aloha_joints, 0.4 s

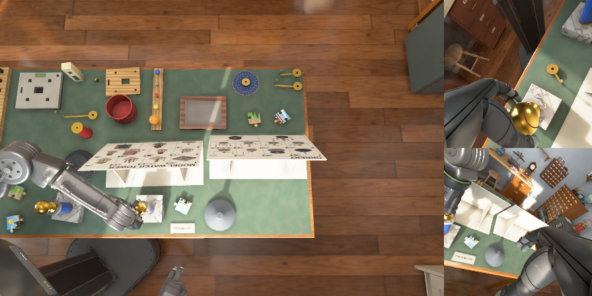R joints 107 93 -81 129 95 -75 17, 400 -326 1197, 0 0 -100, 93 36 0, 72, tips 13 -4 105, 20 81 106, 6 82 105, -8 34 55, -18 33 50. L joints 109 -1 -117 91 116 -63 -75, 435 -65 1023, 48 23 -84, 77 35 53, 57, tips 13 -5 105, 20 -74 105, 5 -74 105, -8 -34 53, -18 -34 48. Torso joints 796. Base. Camera 651 -281 2115, 14 14 -98, 70 -71 0
[1.902, -0.014, -2.042, 1.585, 2.021, -1.097, -1.312, 0.70, 0.013, -0.005, 0.105, 0.020, -0.074, 0.105, 0.005, -0.074, 0.105, -0.008, -0.034, 0.053, -0.018, -0.034, 0.048, 1.874, 1.616, -1.421, 2.246, 1.657, -1.307, 0.305, 0.90, 0.013, -0.004, 0.105, 0.020, 0.081, 0.106, 0.006, 0.082, 0.105, -0.008, 0.034, 0.055, -0.018, 0.033, 0.050, 0.796, 0.000, 0.000, 0.000]

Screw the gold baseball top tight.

[1.907, -0.024, -2.075, 1.514, 2.008, -1.030, -0.283, 0.70, 0.012, -0.005, 0.105, 0.020, -0.074, 0.105, 0.005, -0.074, 0.105, -0.008, -0.034, 0.055, -0.018, -0.033, 0.049, 1.872, 1.618, -1.422, 2.248, 1.656, -1.304, 0.304, 0.90, 0.012, -0.003, 0.105, 0.020, 0.081, 0.106, 0.006, 0.081, 0.105, -0.008, 0.034, 0.055, -0.018, 0.033, 0.050, 0.797, 0.000, 0.000, 0.000]
